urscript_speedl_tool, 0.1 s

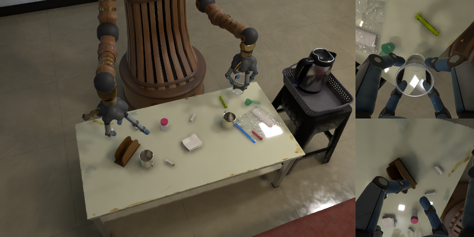R -265 1076 782, 0 100 0, 26 0 97, 42, tips 0 -31 179, 146 0 158, 0 31 179, -145 0 159. L 351 1146 1147, 2 100 -5, -98 1 -19, 66, tips 0 44 178, 45 1 179, 1 -41 179, -42 2 179. Camera 1240, 1 79 61, 100 -1 0

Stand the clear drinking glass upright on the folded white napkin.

speedl(in_tool([0.000, 0.000, 0.000, 0.00, 0.00, 0.00]), a=5) # right
rq_move(200) # right
set_thumb([0.000, 0.000, 0.000]) # right
set_index([0.000, 0.000, 0.000]) # right
set_middle([0.000, 0.000, 0.000]) # right
set_ring([0.000, 0.000, 0.000]) # right
speedl(in_tool([0.006, -0.002, -0.176, 0.00, 0.00, 0.00]), a=5) # left
rq_move(188) # left
set_thumb([0.000, 0.000, 0.000]) # left
set_index([0.000, 0.000, 0.000]) # left
set_middle([0.000, 0.000, 0.000]) # left
set_ring([0.000, 0.000, 0.000]) # left
